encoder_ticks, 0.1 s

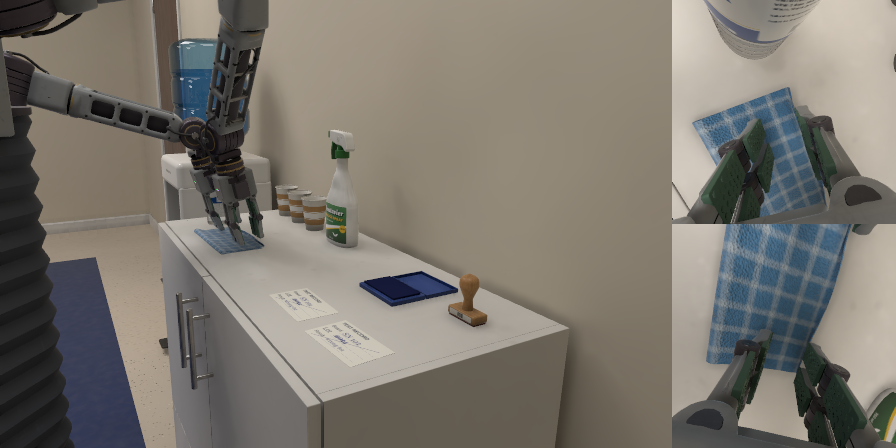R joints -65 143 22 104 -95 38 -164, 546 -337 38, 15 -14 -98, 71 -67 21, 36. L joints 72 -19 -100 34 -101 56 -78, 648 -228 39, 22 -20 -95, 68 -67 30, 36. Torso joints 464. Camera -513 -877 352, 93 28 -24, 29 -96 0
1309,3678,2297,3226,962,2481,183,36,2862,1837,911,2430,898,2686,1162,36,464

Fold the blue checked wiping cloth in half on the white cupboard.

1329,3646,2318,3250,956,2518,172,36,2887,1869,912,2498,895,2703,1197,38,463
